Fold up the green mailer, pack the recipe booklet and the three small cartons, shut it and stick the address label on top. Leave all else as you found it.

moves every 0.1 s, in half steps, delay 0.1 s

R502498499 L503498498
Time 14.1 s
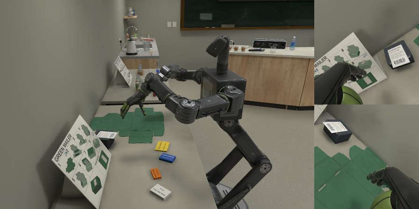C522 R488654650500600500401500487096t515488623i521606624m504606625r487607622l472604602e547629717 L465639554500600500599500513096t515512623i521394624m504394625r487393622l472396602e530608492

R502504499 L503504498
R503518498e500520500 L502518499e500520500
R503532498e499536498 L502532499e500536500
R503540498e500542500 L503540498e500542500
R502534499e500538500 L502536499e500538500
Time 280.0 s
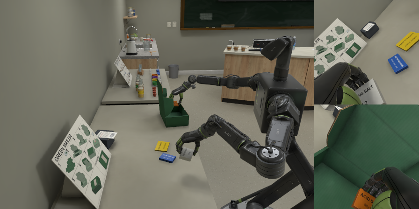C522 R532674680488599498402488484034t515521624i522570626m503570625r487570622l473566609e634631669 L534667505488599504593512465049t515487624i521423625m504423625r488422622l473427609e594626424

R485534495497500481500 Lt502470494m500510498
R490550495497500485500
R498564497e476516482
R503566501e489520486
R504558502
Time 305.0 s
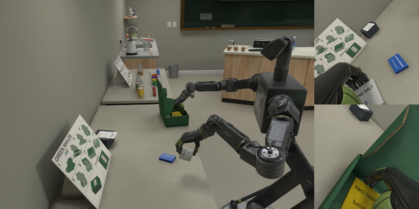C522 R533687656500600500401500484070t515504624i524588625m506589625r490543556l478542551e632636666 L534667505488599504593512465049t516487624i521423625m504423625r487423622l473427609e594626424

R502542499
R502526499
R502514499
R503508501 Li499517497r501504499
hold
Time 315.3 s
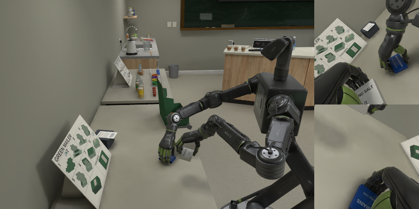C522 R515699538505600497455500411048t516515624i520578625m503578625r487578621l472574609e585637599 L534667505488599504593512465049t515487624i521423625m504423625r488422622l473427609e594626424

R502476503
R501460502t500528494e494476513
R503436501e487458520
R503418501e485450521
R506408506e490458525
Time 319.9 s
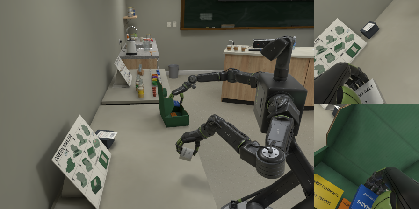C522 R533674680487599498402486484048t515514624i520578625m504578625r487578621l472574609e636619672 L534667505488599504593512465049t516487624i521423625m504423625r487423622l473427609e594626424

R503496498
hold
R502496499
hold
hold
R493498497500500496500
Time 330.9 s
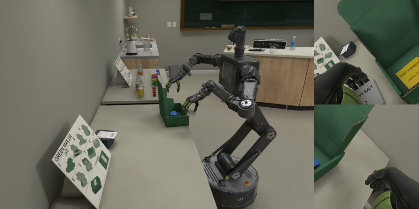C522 R531668735488599496406488469072t515503624i521590625m504590625r487590622l473592608e595616813 L553668633483599498598517509049t515487624i521423625m504423625r487423622l473427609e622640570

L498502592499494506500
L493504585498494504500
L477508572500494500500
L457512554501496497500
L442516535501500494500
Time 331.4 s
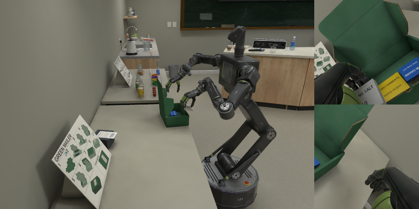C522 R531668736488599496406488469072t515503624i521590625m504590625r487590622l473592608e595616813 L550670658480598496597521516049t515487624i521423625m504423625r487423622l473427609e602651592

L435514518502500492500e471490528
L448510508503500493500t501470493i499516497m501509498r501504499e478488517
L466506503502500496500
L484500501
hold
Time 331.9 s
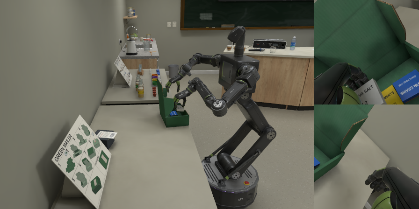C522 R531668735488599496406488469072t515503624i521590625m504590625r487590622l473592608e595616813 L535674664486599497598514516049t516487624i521423625m505423625r488423621l473427609e595650600

hold
hold
L500502496504500495500
L496506493508502490500
L490514492510502486500
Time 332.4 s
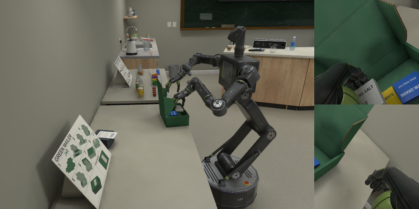C522 R531668736488599496406488469072t515503624i521590625m504590625r487590622l473592608e595616813 L534674664489599499598511516049t516487624i521423625m505423625r488423621l473427609e595650600

L486526493511500484500
L491546494509500487500
L498562497
L501566497
L503558498500500500500
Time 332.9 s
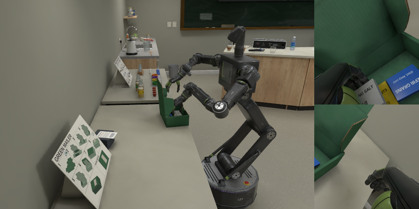C522 R531668735488599496406488469072t515503624i521590625m504590625r487590622l473592608e595616813 L532687663499600506599500516049t516487624i521423625m505423625r488423621l473427609e597653600

L503542498e510510501
L502528499
L502516499
L503508501
L503502501
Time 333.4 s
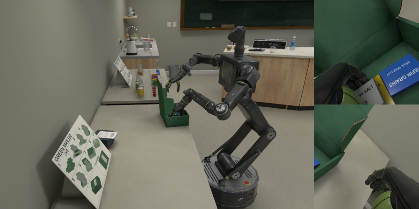C522 R531668735488599496406488469072t515503624i521590625m504590625r487590622l473592608e595616813 L532697663499600506599500516049t516487624i521423625m505423625r488423621l473427609e600657600

hold
L502500499
hold
R502496496t500506500i500494500m500494500r500494500l500495501 Lt501477496i499512498m500507499r500503500
R503488486499500503500t500512500i500488500m500488500r500488500l500489501 Lt500492500i500504500m500502500r500501500
R503480472498502504500t500512500i500488500m500488500r500488500l500487501 Lt500501500i500499500m500499500r500499500l500499500
R503466453499504506500t500511500i500488500m500488500r500488500l500489500 Lt500503500i500497500m500497500r500497500l500496500
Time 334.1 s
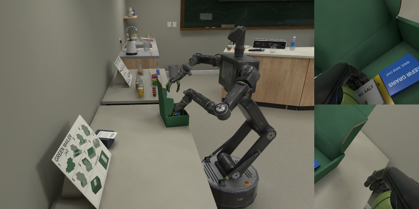C522 R532666734487599496406486470056t515511624i521582625m504582625r487582622l473584609e594616813 L532697663499600505599500516051t516488624i521422626m504423625r488423621l473427609e600657600

R504454436498504508500t500509500i500495500m500495500r500495500l500496500 L503496498t500504500i500495500m500495500r500494500l500494500
R506446425498504511500t500502500i500495500m500495500r500495500l500496500 L503484498t500511499i500487499m500486500r500488500l500483499
R507442422498506511500t500503500m500497500l500497500 L503470498499500503500t500508500i500490500
R507438419498506511500m500499500e427492428 L507448500497500507500t500504500i500494500m500493500
R507438419498504511500t501511498i500494499m500498499 L513428501495500510500m500500501
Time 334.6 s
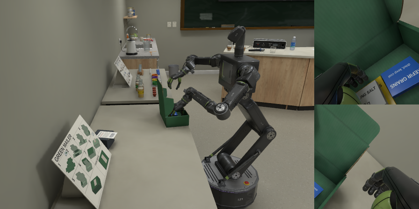C522 R532653715478597494406478475037t515520624i521572625m504572625r487572622l473574609e579618802 L533693663498600505599501516074t516498624i521410625m504409625r488411621l473409608e600656600

R503440420496504512500t500504500i500498500m500499500 L526418500491500515500t500498500
R497440421493504512500t501510498i500494499m500496499 L541420497489498516500m500501500e491478489
R486442423490500511500t499496501i500503501m500500501 L561436494492498517500e501484480
R474444426489498512500 L574454486495500515500
R464446430484496513500 L571470466497502509500
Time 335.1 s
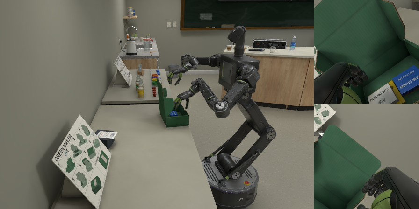C522 R528637693468594489408466479028t515527624i521569625m504570625r487572622l473574609e563614781 L543673662482598498597518516071t515496624i521410625m504410625r488410621l473408608e598651597

R459448433483494514500t500497500 L558482446498504504500
R453450435483494514500e485492462 L535490425501508497500
R452452436484494513500e486490459 L514492408500510493500e573456410
R449462443488496510500e488494460 L506494399500510493500e584442412
R448472453491496508500 L501494399502510492500
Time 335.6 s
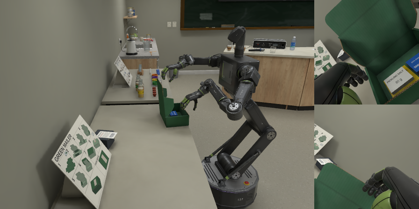C522 R515623674459587474414453480034t515522624i521571626m504571626r487572622l473574609e557612768 L552669642482598498598518510071t515496624i521410625m504410625r488410621l473408608e612647579

R457486471 L499496406503510491500
R470492486497500502500 L493496419506512491500
R485496495 L483502444512516492500
L472506468519518493500
R500500504 L465510482523520492500
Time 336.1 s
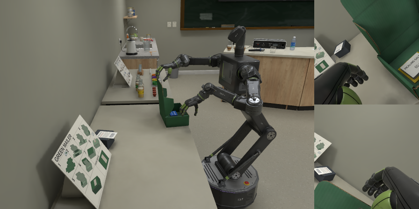C522 R506620668457585471415450481034t515522624i521571626m504571626r487572622l473574609e555611761 L550670621491599507600509498071t515496624i521410625m504410625r488410621l473408608e632632563

L460512490526520493500
L461514494529520493500
L462516496529520493500
L462516496526520493500
L459516496526520493500
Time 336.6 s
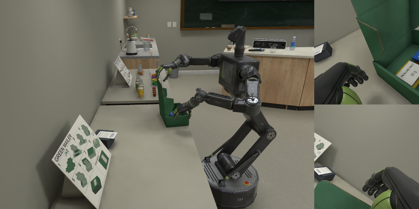C522 R506621668457585471415450481034t515522624i521571626m504571626r487572622l473574609e555611761 L539674619503594533598504480071t515496624i521410625m504410625r488410621l473408608e630632564

L459516496526522493500
L460516497526522493500
L460514497526520493500
L460516497526520493500
L463514498526520493500
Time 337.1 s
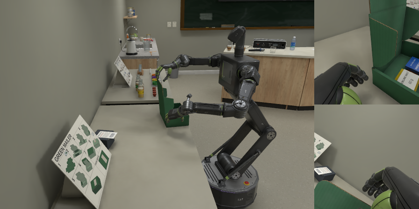C522 R506621668456585471415450481034t515522624i521571626m504571626r487572622l473574609e555611761 L527678619519582554592504462071t515496624i521410625m504410625r488410621l473408608e616640573

L467514500522518493500
L476510499516514495500
L486506500511508498500
L496500500504504500500
hold
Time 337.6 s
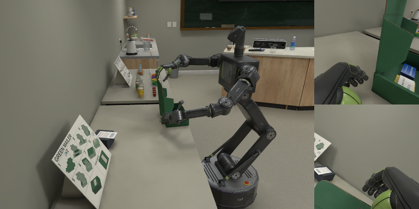C522 R506621668457585471415450481034t515522624i521571626m504571626r487572622l473574609e555611761 L520681619531570564587507450071t515496624i521410625m504410625r488410621l473408608e599641587

hold
hold
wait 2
R502498503 L500498504
L502498506
hold
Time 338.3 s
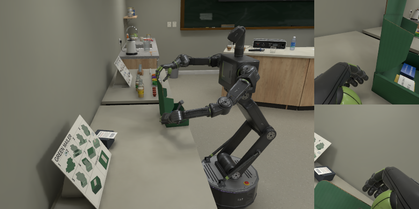C522 R506621668456585471415450481034t515522624i521571626m504571626r487572622l473574609e555611761 L520681619532570564586506450071t515496624i521410625m504410625r488410621l473408608e598641588

hold
hold
L500502514t500511500i500489500m500488500r500488500l499490496
R500498504 L497508528t500516499i500487500m500484500r500483500l499489495
R498504504 L494516549r500486500l500490495
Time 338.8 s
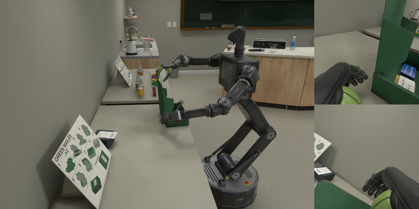C522 R506621668456585471415450481034t515522624i521571626m504571626r487572622l473574609e555611761 L520682621532570564586507450084t515502625i521403626m504404625r488403622l472403606e598641588

R494512502 L492522565i500494499l500495497
R491516501 L494524568e495514518
R490518499 L499520560e499512513
R493516500 L505512544500498500500
R496508500 L511508528
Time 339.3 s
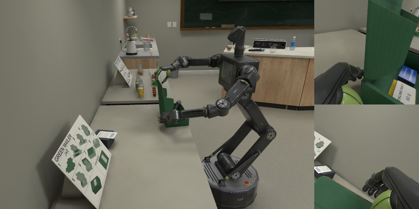C522 R503625668457585471415450481034t515522624i521571626m504571626r487572622l473574609e556614761 L519688637532570563586506450096t516512623i521396625m504394625r488393622l473398604e597646592

R498502501 L511502517
L509500511
L506498506
Li501498499
hold
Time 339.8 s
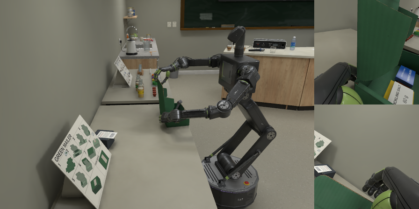C522 R502626668457585471415450481034t515522624i521571626m504571626r487572622l473574609e556615761 L520689640531570564587506451096t516512623i520396625m504394625r488393622l473398604e600648591

Li501497499
hold
hold
R503496501 Li500499500
hold
R503496501
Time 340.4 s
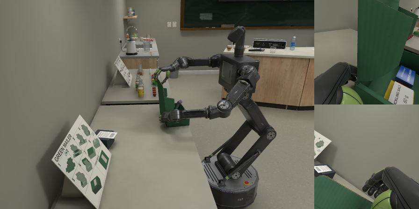C522 R502626668456585471415450481034t515522624i521571626m504571626r487572622l473574609e556614761 L520689640531570564587506451096t516512623i521394624m504394625r488393622l473398604e600648591

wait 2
Rt500505501i500493500m500494500r500495500l500496500
Rt500505501
Rt500505500i500493500m500494500r500495500l500496500
Rt500507500i500493500m500494500r500495500l500495500
Ri500493500m500494500r500495500l500495500
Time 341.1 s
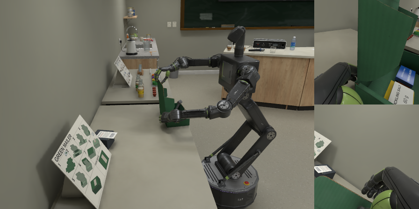C522 R503626668456585471415450481022t515527625i521564626m504565626r487566622l473570609e556614761 L520689640531570564587506451096t515512623i521394624m504394625r488393622l473398604e600648591

Rt500505500i500493500m500494500r500495500l500495500
Rt500506499i500493499m500494499r500495500l500494500
Rt500506499i500493499m500494499r500495500l500494500
Rt500506500i500494500m500494500r500495500l500494500
Rt500499500i500499500r500494500l500494500
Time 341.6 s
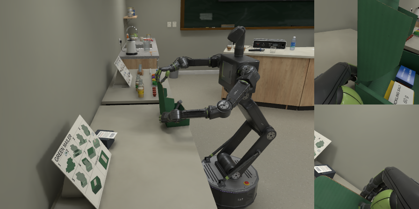C522 R503626668457585471415450481005t515535624i521554626m504555625r487558622l472560610e556614761 L520689640531570564587506451096t515512623i521394624m504394625r488393622l473398604e600648591

Rt500501499i500497499m500501500r500491500l500491500
Rt501515494i499489495m500498498
Rt503531486i499485492m501494496
Rt505540479i499481489m501491495
R504500502t505538480r502494497l501497499
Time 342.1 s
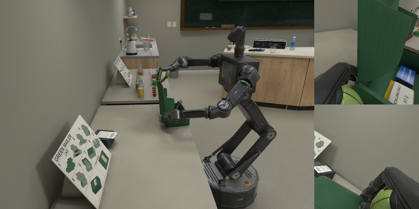C522 R503626668457585471415450481000t515537624i520552626m504551624r487550622l472552610e555614761 L520689640531570564587506451096t515512623i521394624m504394625r488393622l473398604e600648591

R509498503t505535482i499479490r502493497l502496498
R518498505498500504500m500492496l502495498
R529498508497500507500t504534482r501494497
R537500509497500507500i498478489l501497499e503502512 Li500501500
R540502510499500506500
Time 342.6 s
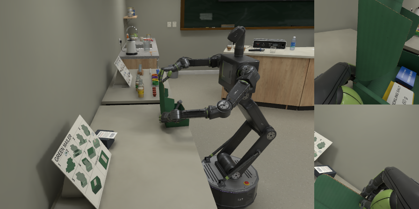C522 R507626669455584470417448480000t516539623i521552626m504551623r488548622l472551609e556615763 L520689640531570564587506451096t515512623i521394624m504394625r488393622l473398604e600648591

R541504509499500506500
R541506512497500507500
R540510510497500509500
R540518510496502512500
R539524508496502512500
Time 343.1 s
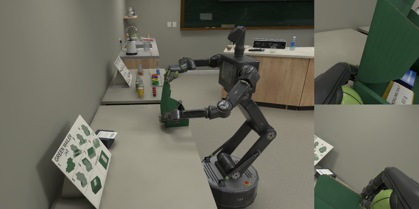C522 R518627670448579468422441481000t516539623i521552626m504550623r488548621l473550609e557617766 L520689640531570564587506451096t515512623i521394624m504394625r488393622l473398604e599648591

R535528510496502512500 Li500501500
R533534510497500514500e508528509 Li500502500
R527542509497502514500e508528505 Li500504501
R524550508497502514500t503532483m501492496 Li500505502
R522556508497502514500t504533482m501493496r501495498 Li501507502
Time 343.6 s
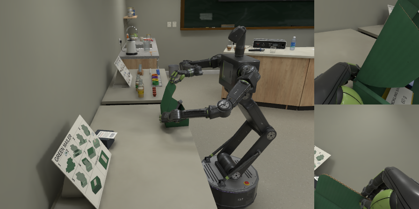C522 R528631672436569464432428484000t517541623i521553626m503551624r488549622l473550609e559624768 L521689640531571564587506451096t515512623i520394623m504394625r488393622l473398604e599648592

R517560508497502514500 Li501511503
R513564509497502514500 Li502512504
R513556509495502515500 Li501512503
R515554509495502515500t504536480i498482491e516538502 Li501511503
R514554507496502512500
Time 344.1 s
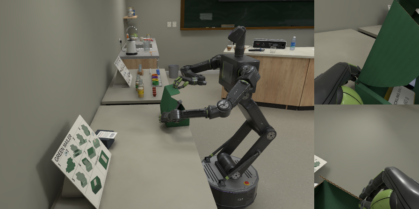C522 R533641673425554463446417487000t516537624i521550625m504553624r487553623l473548608e562635769 L520689640531570564587506451096t515512623i521400626m504394625r488393622l473398604e599648592

R508548505498500504500i498481490r501492496 Li500508502
R502540503499500498500 Li500507501
R498532501 Li500506501
Li500504501
R496522500499498491500r501492496
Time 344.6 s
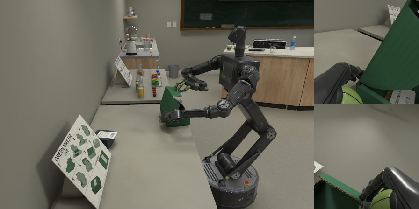C522 R536646674419546463455412488002t515535625i521549625m503555623r487555623l473548608e565640769 L520689640531570564587506451096t515512623i521403626m504394625r488393622l473398603e599648592

hold
Li500503500
Rt504531487i499486494m501492498r501494498
Rt501511497i500495498m500497500r500498499 Li500502500
Rt500499500i501501500m500501500r500501500l500501500
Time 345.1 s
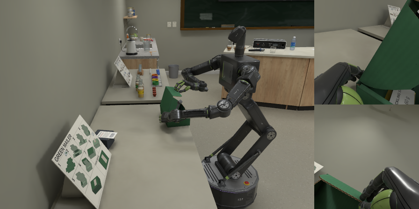C522 R536647674420546462455412489003t514534625i518549625m503555623r487556623l473548608e565641769 L520689640531570564587506451096t515512623i521403626m504394625r488393622l473398603e599648592

Rt500498499i502503500m500503500r500503500l500503500
Rt501497499i501506500m500505500r500505500l499505500
Rt501487499i500521500m500517501r500513499l499520501
Rt501477499i500534498m500527500r500528498l498529502
Rt500472500i500544496m501536500r500533497l499533501
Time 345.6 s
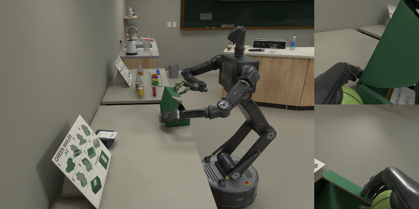C522 R535649674421549462452413488026t515524625i521564625m503568624r486568623l472561610e565641769 L520689640531570564587506451096t515512623i521403626m504394625r488393622l473398603e599648592

Rt500481500i499538494m502530498r502527496l500525498
Ri500513500m503527496r502514498l500513497
Ri500495503m500503500r501500501l501508497
Ri501489504m499490502r500495502l501507497
R503498501i500493502m499486503l501506497
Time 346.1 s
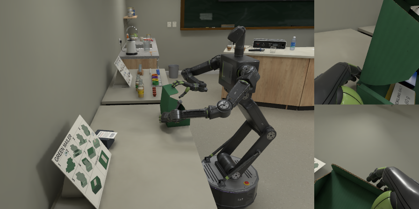C522 R535649674422549462451413488085t515501624i521597624m505604623r488597620l472594607e565641769 L520689640531570564587506451096t515512623i521403626m504394625r488393622l473398603e599648591

R506492501501502497500i500495501m500492501r499496501l500501500
R507486500504504495500i500496501m500496501r499496501l500498501
R513474501510506489500m500497500l499498501
R519464504515510486500m500497500e483480473
R524456504515512483500m500499500r500501500e479476461
